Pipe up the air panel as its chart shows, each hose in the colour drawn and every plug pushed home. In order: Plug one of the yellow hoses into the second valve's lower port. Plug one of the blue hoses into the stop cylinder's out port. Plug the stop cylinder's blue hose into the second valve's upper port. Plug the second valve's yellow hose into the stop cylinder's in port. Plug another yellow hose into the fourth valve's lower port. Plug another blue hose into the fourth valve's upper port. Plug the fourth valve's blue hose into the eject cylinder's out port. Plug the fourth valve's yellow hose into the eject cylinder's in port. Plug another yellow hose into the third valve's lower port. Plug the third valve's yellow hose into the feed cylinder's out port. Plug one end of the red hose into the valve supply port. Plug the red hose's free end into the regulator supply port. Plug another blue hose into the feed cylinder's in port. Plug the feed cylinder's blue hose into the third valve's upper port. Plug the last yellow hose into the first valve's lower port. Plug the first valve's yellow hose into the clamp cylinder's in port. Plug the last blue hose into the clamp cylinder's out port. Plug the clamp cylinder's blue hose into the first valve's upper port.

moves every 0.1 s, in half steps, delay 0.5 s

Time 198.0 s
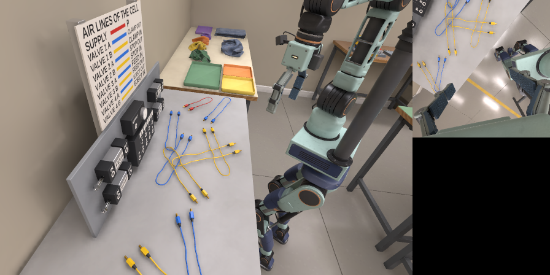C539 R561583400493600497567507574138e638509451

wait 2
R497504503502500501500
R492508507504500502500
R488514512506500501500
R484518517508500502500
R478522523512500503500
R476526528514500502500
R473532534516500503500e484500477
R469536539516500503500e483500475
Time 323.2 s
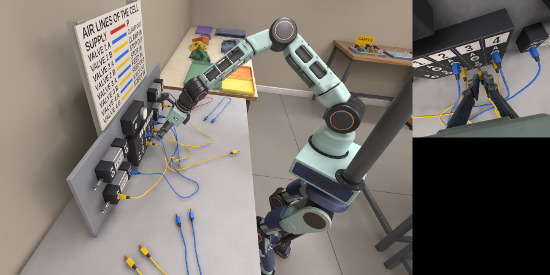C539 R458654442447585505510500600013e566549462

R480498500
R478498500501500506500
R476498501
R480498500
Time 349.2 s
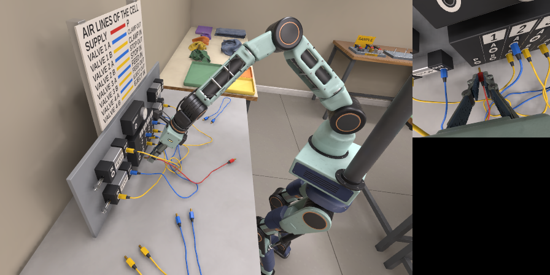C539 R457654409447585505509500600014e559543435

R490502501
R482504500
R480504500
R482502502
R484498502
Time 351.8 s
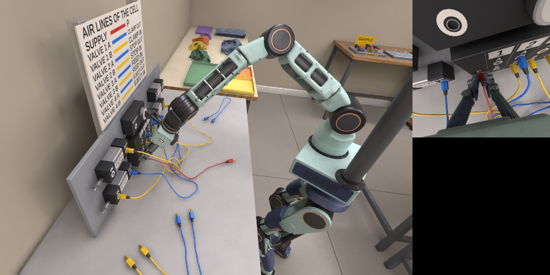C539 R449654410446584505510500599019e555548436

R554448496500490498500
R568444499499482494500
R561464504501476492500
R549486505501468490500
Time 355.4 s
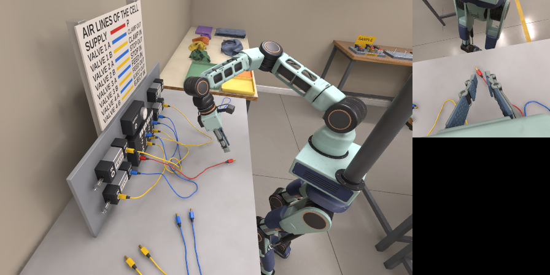C539 R529647424548588503507500400025e564572477

R500524502
R500508500500500502500
hold
hold
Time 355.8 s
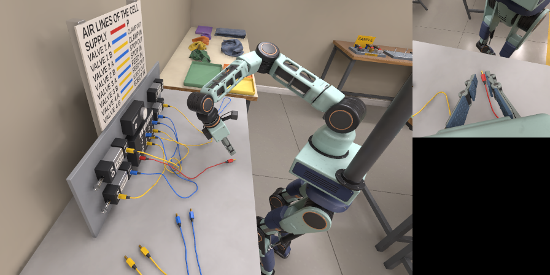C539 R533654426549585522541500409025e560572472

R500522500500502500500
R500542500500504500500e494530505
R502544500
R502536500500502500500
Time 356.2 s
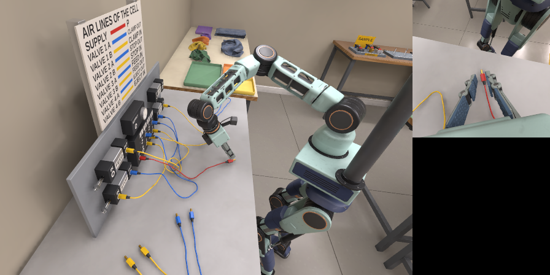C539 R534659426548585522542500409025e558575472

R502524498
R500514498
hold
R500504500500502500490
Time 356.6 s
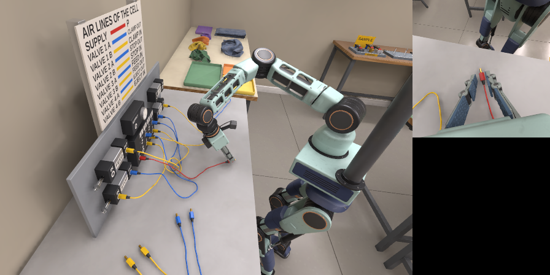C539 R534664426549585521540500409025e558578472

R500504500500502500490
R500504500500500500490
R498504502500500502481
hold
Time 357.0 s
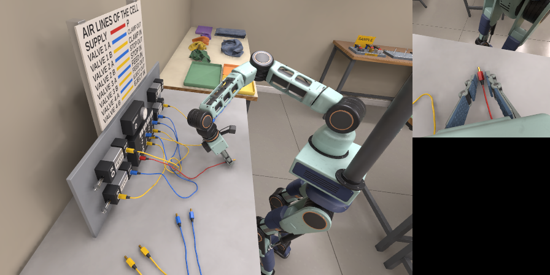C539 R534668426549585521540500408025e557581472

hold
R498502502500500500500
hold
hold
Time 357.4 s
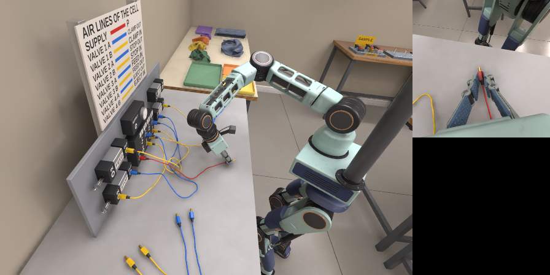C539 R534668426549585521539500408014e557581472

hold
R498480500
R494454499500502502500
R489432495500518502500
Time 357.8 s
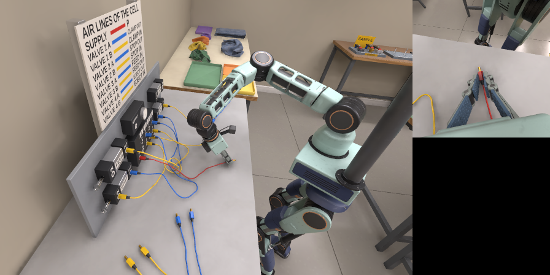C539 R534668426549585521539500408013e557581472

R487428493498536504500e522468514
R485446492499552506500e529478525
R487470491499562506500
R487482489499564506500
R487484491501564508500
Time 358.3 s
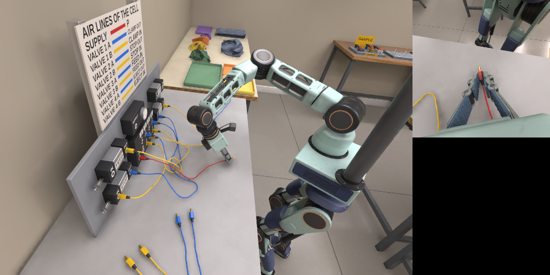C539 R533664426548585520539500408013e558578472

R487484491501564510500
R487484491503562510500e544480532
R487484491503564508500e543478528
R485484492503564508500
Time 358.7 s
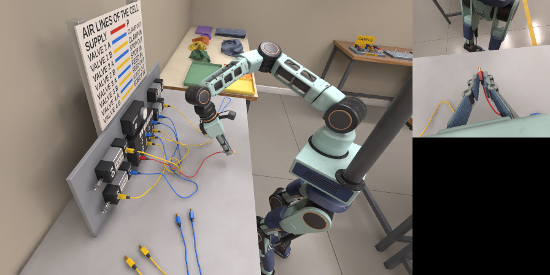C539 R530652424549587502504500400013e563572476

R485484492505564506500
R485484492507564505500
R485484492507564505500
R487482491507564505500
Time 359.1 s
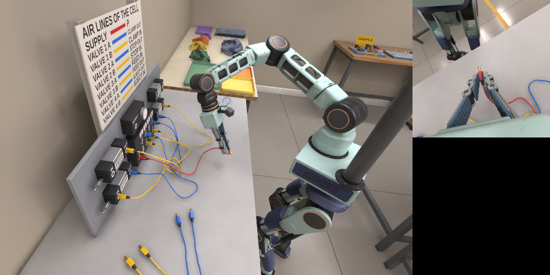C539 R527649422539590482457501410013e572567482

R485482494506564503500e537452490
R481482492506564501500e530452483
R479482492506564501500e525448473
R481482492506564499500e524442463
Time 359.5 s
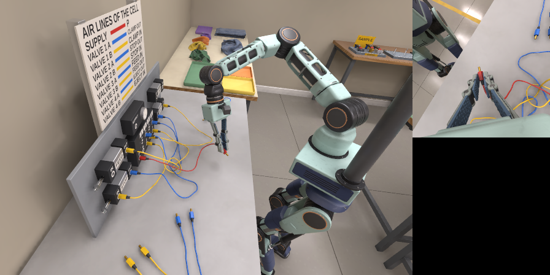C539 R524645420523593471420501440013e581559485

R479480492506564499500e519440456
R475478493504562500500
R471478491504564500500
R469476491504566500500
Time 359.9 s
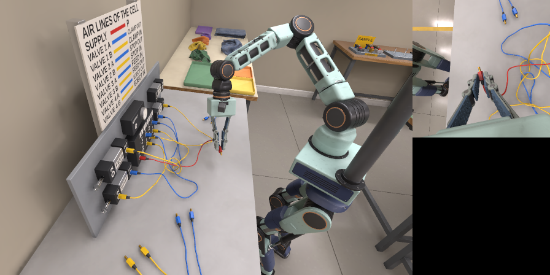C539 R520641418505595469401500485013e589548483

R465474490502566500500
R461472492500564502500
R455468491498564504500
R446464488497564506500
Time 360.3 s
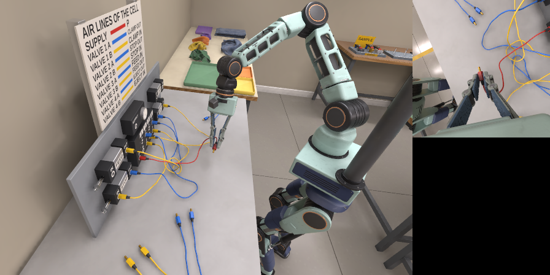C539 R516637417491596473405500532013e593535474

R430458485495562513500
R418454485494560517500
R408450486494556523500
R400450485497552526500
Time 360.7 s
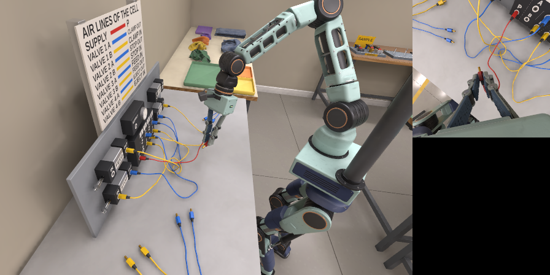C539 R508632415480596482431500573013e594525459

R400456487499544526500
R404468490500536522500e457514460
R407492500502524516500
R418518507
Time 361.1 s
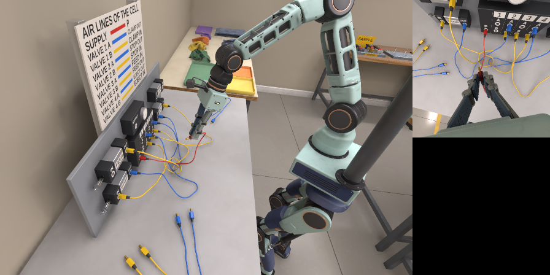C539 R494623412467594490472500596013e592520445

R436522507
R456514507500500502500
R478506504
hold
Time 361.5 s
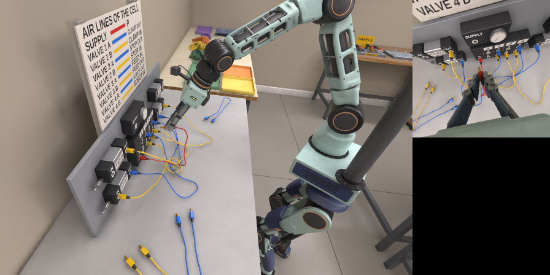C539 R472613409450586503505500600013e585520434

hold
hold
hold
hold
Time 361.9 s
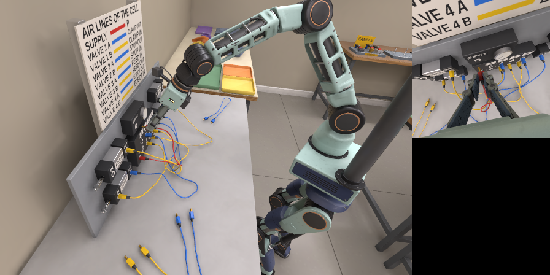C539 R458616410448585505510500599013e573528434

R492500501
R482502502
R480504502
R484500502
R486498502
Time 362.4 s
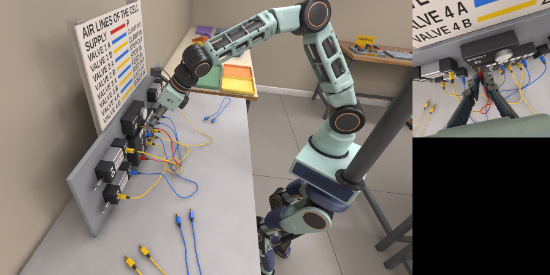C539 R457616410447585505510500600013e573528434

R484498502
R482500504
R480500504500500502500
R480500504500500504500
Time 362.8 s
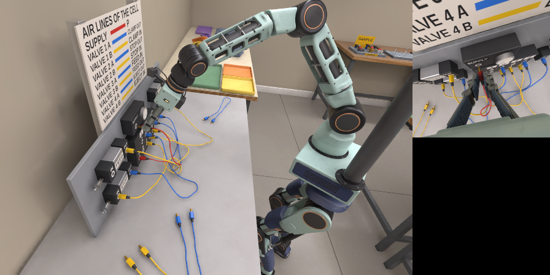C539 R454617410448585505510500600013e570530434

R478498504501500506500
R476498505
R476498505
R480498504
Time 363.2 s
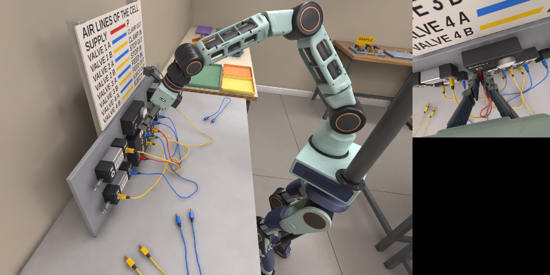C539 R452616410448585505510500600013e568532434

R478498504501500506500
hold
hold
R488498503
